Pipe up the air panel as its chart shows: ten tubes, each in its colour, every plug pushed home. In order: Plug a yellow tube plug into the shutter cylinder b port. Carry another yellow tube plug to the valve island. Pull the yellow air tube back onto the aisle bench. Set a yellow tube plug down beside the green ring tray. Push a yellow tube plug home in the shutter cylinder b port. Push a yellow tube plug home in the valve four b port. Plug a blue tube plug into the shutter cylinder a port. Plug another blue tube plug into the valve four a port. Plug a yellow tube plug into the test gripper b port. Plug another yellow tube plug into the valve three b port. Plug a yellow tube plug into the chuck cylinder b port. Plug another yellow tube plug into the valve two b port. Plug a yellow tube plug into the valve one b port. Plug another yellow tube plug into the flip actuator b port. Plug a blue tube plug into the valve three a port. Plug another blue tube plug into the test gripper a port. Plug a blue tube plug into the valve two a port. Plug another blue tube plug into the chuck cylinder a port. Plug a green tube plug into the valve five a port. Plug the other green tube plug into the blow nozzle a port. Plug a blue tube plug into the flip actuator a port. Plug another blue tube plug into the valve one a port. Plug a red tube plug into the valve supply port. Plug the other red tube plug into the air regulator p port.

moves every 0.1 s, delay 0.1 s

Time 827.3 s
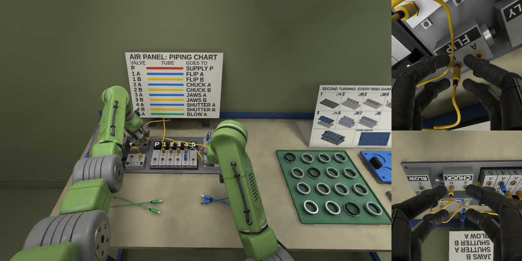C546 R521647352503592540400503502022t519481647i518519646m482520647r482481646e543632265 L434667400510598517417499556016t518516647i518484646m482484647r482516646e442609314 E500546

hold
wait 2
Lt500494500i500504500m500505500r500495500
hold
Lt500494500i500504500m500505500
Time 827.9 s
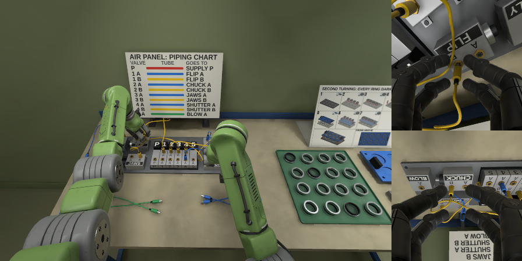C546 R521647352503592540400503502022t519481647i518519646m482520647r482481646e543632265 L435667400510598517417499556014t518514647i518484646m482485647r482516646e442609314 E500546

Lt500494500i500505500m500505500r500495500
Lt500494500m500505500r500495500
Li500505500m500505500r500495500
L500499499i500505500m500500499r500500499
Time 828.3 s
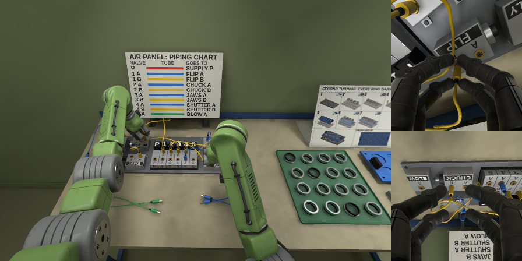C546 R521647352503592540400503502022t519481647i518519646m482520647r482481646e543632265 L435667400510598517417499556000t518506647i518490647m482490647r482510647e442609314 E500546

L498500499i500505500m500500499r500501499
L498500500t500495497i500505497m500508497r500493497
Lt500488494i500514492m500518492r500482493
Lt500492496i500509495m500512496r500488496
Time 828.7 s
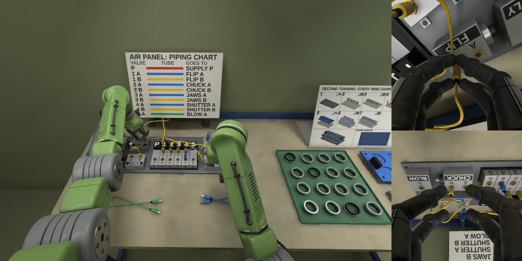C546 R521647352503592540400503502022t519481647i518519646m482520647r482481646e543632265 L434667400510598517417498556000t518505647i518492647m482491647r482510646e442609314 E500546

Lt500492496i500510495m500512495r500488495
Lt500491496i500511495m500513495r500487495
Li500513494m500514494r500486494
L500500498t500490495i500514494m500516493r500485493
